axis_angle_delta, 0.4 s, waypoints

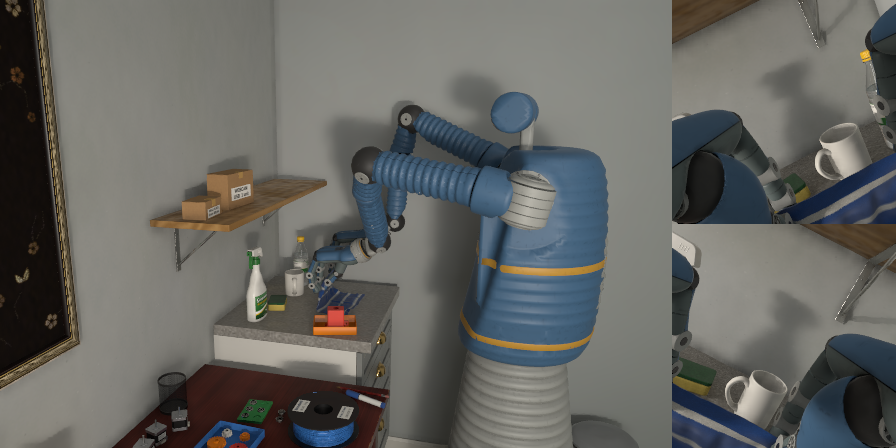R 711 -372 980, 37 12 -92, 93 0 37, 0, tips 27 66 199, 37 87 201, 7 81 200, -22 81 193. L 713 -187 972, 36 -13 -92, -93 0 -37, 0, tips 26 -65 198, 38 -85 201, 7 -80 200, -22 -81 194. Camera 128 1709 1637, 26 -94 -21, -96 -27 0

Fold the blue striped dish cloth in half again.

right position: -2.6 0.1 -0.6; rotation: 0.11 -0.99 -0.02 2.0; thumb: 0.3 2.9 -1.1; index: 0.0 -2.0 -0.8; middle: 0.1 -0.8 -0.4
left position: -2.3 0.0 -0.5; rotation: 0.13 -0.99 0.02 2.3; thumb: 0.3 -2.8 -1.1; index: -0.2 1.9 -0.7; middle: 0.1 0.7 -0.4; ring: 0.0 -0.1 0.0
